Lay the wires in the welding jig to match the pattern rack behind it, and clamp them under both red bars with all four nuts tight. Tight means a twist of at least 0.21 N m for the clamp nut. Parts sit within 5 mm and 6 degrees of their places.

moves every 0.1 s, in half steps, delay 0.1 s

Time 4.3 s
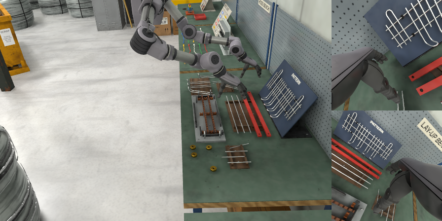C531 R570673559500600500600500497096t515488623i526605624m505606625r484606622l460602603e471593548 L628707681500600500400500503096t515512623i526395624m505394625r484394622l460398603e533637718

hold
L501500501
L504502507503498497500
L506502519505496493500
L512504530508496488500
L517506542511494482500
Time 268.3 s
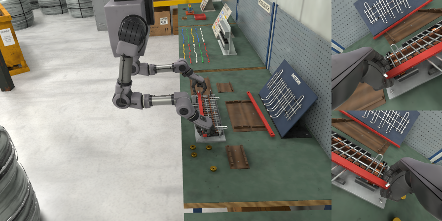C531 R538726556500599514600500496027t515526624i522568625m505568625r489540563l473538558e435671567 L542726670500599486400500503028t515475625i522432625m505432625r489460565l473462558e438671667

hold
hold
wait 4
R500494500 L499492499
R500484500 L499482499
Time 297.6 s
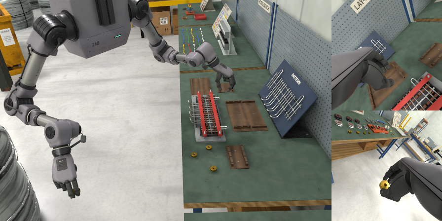C531 R405689432500600499529500404023t515527624i522565625m505564625r488543556l472540551e336639509 L566676578501600500405501531031t515476625i523430626m505430626r489460566l473463559e484646641

L466572431500540500500
L463576425500542500500
L461582419500546500500
L459582418499548501500
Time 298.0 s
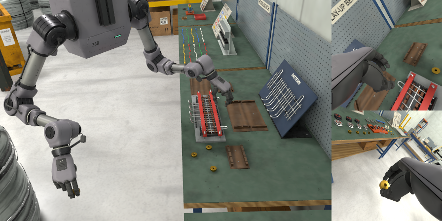C531 R405689432500600499529499404023t515527624i522565625m505564625r488543556l472540551e336639509 L558692563500600500418500557040t515481625i523426626m505426626r489460566l473463559e474654625

L461582419499546501500
L462580424499544499500
L464578429500542500500
L472566444500534500500
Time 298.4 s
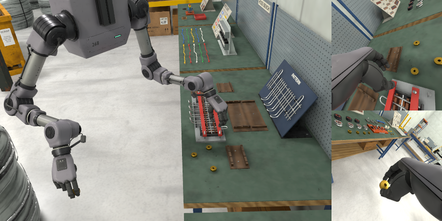C531 R405689432500600499529499404023t515527624i522565625m505564625r488543556l472540551e336639509 L550709546500600500442500581040t515481625i523426626m505426626r489460566l473463559e471656610

L484556465500520500500
L492548488
L497528500499502501500
hold
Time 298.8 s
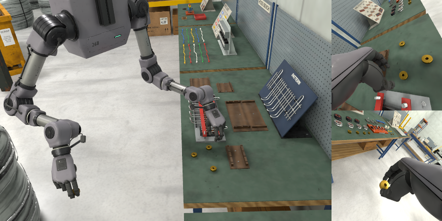C531 R405689432500600499529500404023t515527624i522565625m505564625r488543556l472540551e336639509 L547721540500600501453499588040t515481625i523426626m505426626r489460566l473463559e472656605

L501498499499500499500
L500500500
hold
hold
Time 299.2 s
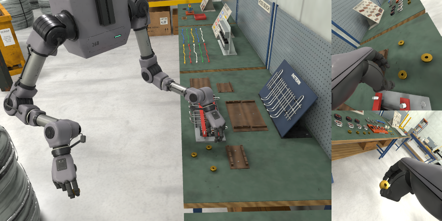C531 R405689432500600500529500404023t515527624i522565625m505564625r488543556l472540551e336639509 L547721539500600500453500588040t515481625i523426626m505426626r489460566l473463559e472656605

Rt502514497i499491498
L493506495
L481520488
L471534483
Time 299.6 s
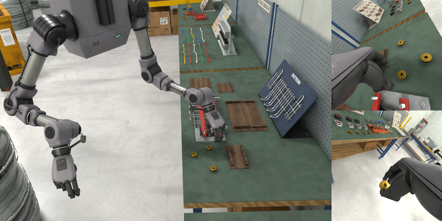C531 R406689432500600500529500404023t515527624i522565626m505564625r488543556l472540551e336639509 L545723538500600500453500588040t515481625i523426626m505426626r489460566l473463559e470656604

L469542485
L476538489
L489530494
L499520499
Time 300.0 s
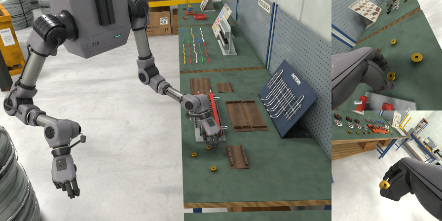C531 R405689432500600499529500404023t515527624i522565626m505564625r488543556l472540551e336639509 L540731536500600500453500588040t515481625i523426626m505426626r489460566l473463559e468656600

L501514499
L500512500
hold
hold
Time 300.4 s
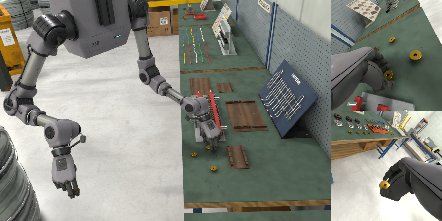C531 R405689432500600499529500404023t515527624i522565626m505564625r488543556l472540551e336639509 L541733536500600500453500588040t515481625i523426626m505426626r489460566l473463559e469656600

Lt500495500i500503500m500503500
Lt500492500i499506500m500506500
hold
Ri499491497m500495499 Lt500493500i499506500m500506500
Lt500494500i499506500m500506500
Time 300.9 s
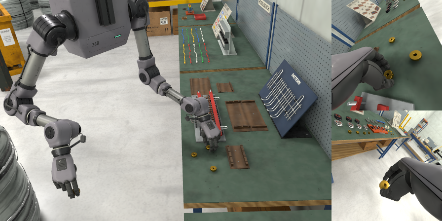C531 R405689432500600500529500404023t515527624i522565626m505564625r488543556l472540551e336639509 L541733536500600500453500588028t515474625i522431626m505431626r489460566l473463559e469656600

Lt500499500i499506500m500506500
Lt500497499i500502499m500502499
Lt501491497i500503499m500503498r500500499
Lt501484495i500504498m500505497r500500497l500500498
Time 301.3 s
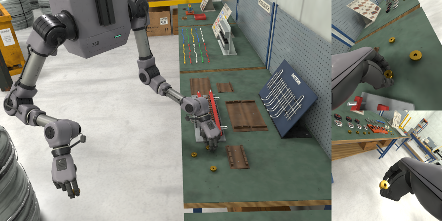C531 R405689432500600499529500404023t515527624i522565625m505564626r488543556l472540551e336639509 L541733536500600500453500588024t515474625i522435626m505434626r489460566l473463559e469656600

Lt501482495i499507498m500507497
Lt501485496m500508497r500500497l500500497
Li499508498r500500497
Ll500500498
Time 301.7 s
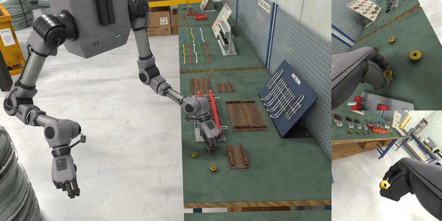C531 R405689432500600500529500404023t515527624i522565625m505564626r488543556l472540551e336639509 L541733536500600500453500588022t515471624i522434625m505433626r489460563l473463557e469656600

Lr500500497l500500498
hold
L500498500r500499497l500499498
L500492500
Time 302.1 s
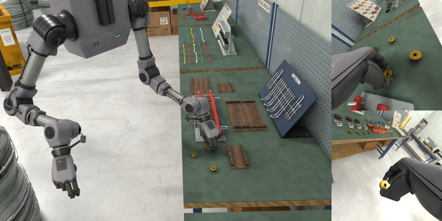C531 R405689432500600499529500404023t515527624i522565625m505564626r488543556l472540551e336639509 L541733536500600500453500588022t515471624i522434625m505434626r489460559l473462554e469656600

L500484500r500499498l500499498
L500474500
L500462500r500499499l500499498
L500450500
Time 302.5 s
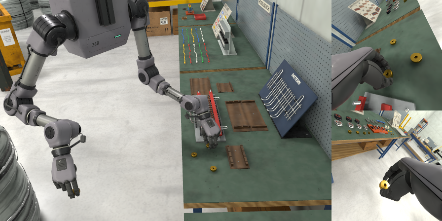C531 R405689432500600500529500404023t515527624i522565625m505564626r488543556l472540551e336639509 L540728536500600500453500588022t515471624i522434625m505434626r488459557l473461552e467656601

L500442500
L500446500r500499499l500499499
L501454499
L501472499
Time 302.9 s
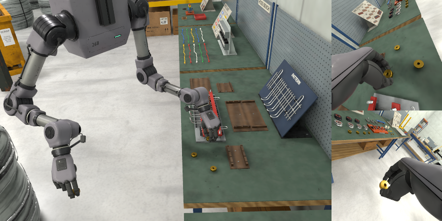C531 R405689432500600500529500404023t515527624i522565625m505564626r488543556l472540551e336639509 L540716536500600500453500588022t515471624i522434625m505434626r488457556l472460551e465656603

hold
hold
hold
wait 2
B501502503
